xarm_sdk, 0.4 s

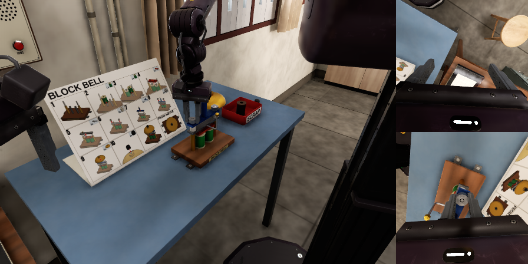R 403 -88 970, 0 0 -100, 100 4 0, 23. L 451 441 1157, 0 0 -100, 0 100 0, 110. Base. Camera 180 572 1382, 25 -79 -56, -96 -29 0
right.set_servo_cartesian([402.9, -88.2, 969.9, -179.8, 0.1, 92.3])
right.set_gripper_position(180)
left.set_servo_cartesian([450.8, 441.3, 1157.4, -179.9, -0.1, 180.0])
left.set_gripper_position(850)
base.move(0.0, 0.0, 0.0)

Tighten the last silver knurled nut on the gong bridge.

right.set_servo_cartesian([402.1, -88.1, 970.2, -179.8, 0.2, 40.3])
right.set_gripper_position(102)
left.set_servo_cartesian([450.7, 441.2, 1157.5, -180.0, -0.1, 180.0])
